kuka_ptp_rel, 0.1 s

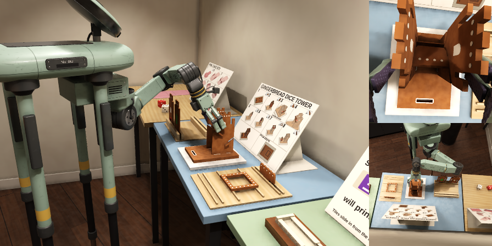R joints -28 104 60 135 86 97 -93, 531 -251 1002, 41 -22 -88, -31 -95 9, 104. Torso joints 618. Base. Camera -288 -1116 1418, 57 75 -32, 80 -61 1

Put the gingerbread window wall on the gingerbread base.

PTP_REL {A1 -0.09, A2 0.57, A3 -1.43, A4 0.37, A5 -1.47, A6 0.54, A7 -0.66}
